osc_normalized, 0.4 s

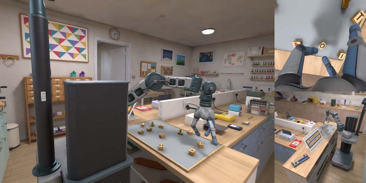R -278 -557 94, 0 1 -100, -56 -83 -1, 24, tips 0 -22 156, 114 0 146, 0 21 156, -113 0 147. Base. Camera -629 189 417, 79 -61 -13, -61 -79 3

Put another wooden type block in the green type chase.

[0.055, -0.042, -0.206, -0.009, -0.010, -0.014, 0.71, 0.000, 0.000, 0.000, 0.000, 0.000, 0.000, 0.000, 0.000, 0.000, 0.000, 0.000, 0.000, 0.000, 0.000, 0.000]
